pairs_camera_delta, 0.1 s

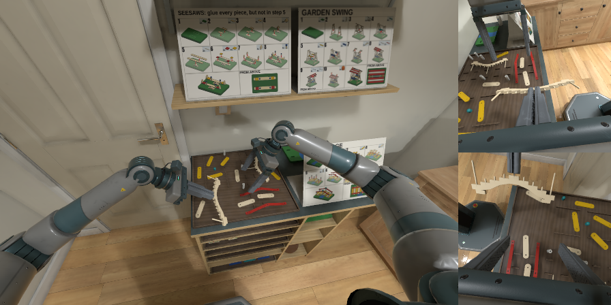R 82 114 719, -42 72 56, -17 -66 73, 113. L -74 162 628, 71 42 56, 18 66 -73, 3. Base. Head -10 42. Camera 736, 0 -74 -67

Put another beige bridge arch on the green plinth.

R: position x=+42 y=-11 z=+48 rotation rx=+1.4 ry=+6.7 rz=-6.7 | L: position x=+0 y=+0 z=+0 rotation rx=+0.0 ry=+0.1 rz=+0.0 grip=-2 | base forward=+0 left=+0 turn_left=+0.0
